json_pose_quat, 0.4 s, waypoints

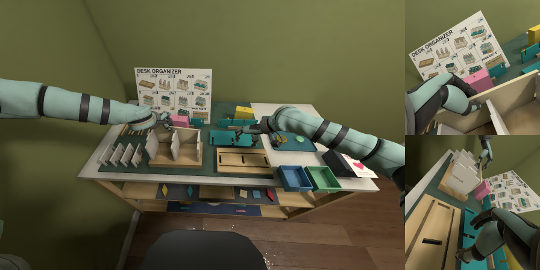R 509 -170 912, 0 0 -100, 50 87 0, 54, tips 12 6 104, 17 73 105, 3 73 105. L 551 161 944, 7 -28 -96, -99 -14 -3, 1, tips 12 -31 104, 18 -44 106, 3 -46 106. Base. Camera 133 3 1383, 66 3 -75, 4 -100 0
{"right": {"position": [0.509, -0.170, 0.912], "rotation": [0.001, 0.259, 0.966, 0.002], "gripper": 0.054, "thumb": [0.012, 0.006, 0.104], "index": [0.017, 0.073, 0.105], "middle": [0.003, 0.073, 0.105]}, "left": {"position": [0.551, 0.161, 0.944], "rotation": [0.084, 0.746, -0.649, 0.122], "gripper": 0.001, "thumb": [0.012, -0.031, 0.104], "index": [0.018, -0.044, 0.106], "middle": [0.003, -0.046, 0.106]}, "base": [0.000, 0.000, 0.000]}

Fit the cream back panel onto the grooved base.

{"right": {"thumb": [0.013, 0.006, 0.104], "index": [0.018, 0.072, 0.105], "middle": [0.003, 0.072, 0.105]}, "left": {"position": [0.549, 0.158, 0.941], "rotation": [0.094, 0.743, -0.647, 0.141], "gripper": 0.000, "thumb": [0.018, -0.050, 0.097], "index": [0.017, -0.032, 0.101], "middle": [0.004, -0.039, 0.102]}, "base": [0.001, -0.001, 0.000]}
